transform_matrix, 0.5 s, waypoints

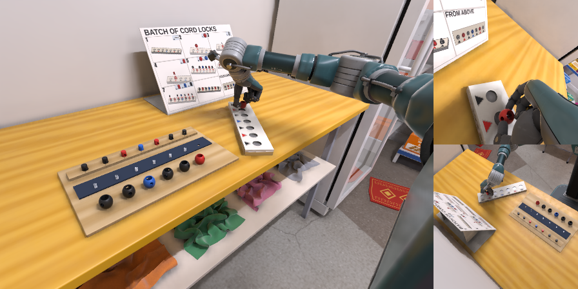R 613 -391 33, 4 1 -100, 1 -100 -1, 10, tips 18 29 106, 18 64 108, 6 43 67, -9 40 60, -21 40 54. Base. Camera 138 249 367, 57 -62 -53, -71 -70 4
matrix: 0.999 0.007 0.040 0.613 0.007 -1.000 0.014 -0.391 0.040 -0.014 -0.999 0.033; gripper: 0.010; thumb: 0.018 0.029 0.106; index: 0.018 0.064 0.108; middle: 0.006 0.043 0.067; ring: -0.009 0.040 0.060; little: -0.021 0.040 0.054
base: 0.000 0.000 0.000

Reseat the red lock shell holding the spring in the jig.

matrix: 0.937 0.028 0.349 0.615 -0.019 -0.991 0.130 -0.391 0.349 -0.129 -0.928 0.045; gripper: 0.000; thumb: 0.018 0.031 0.105; index: 0.018 0.059 0.106; middle: 0.006 0.044 0.065; ring: -0.010 0.042 0.057; little: -0.021 0.040 0.053
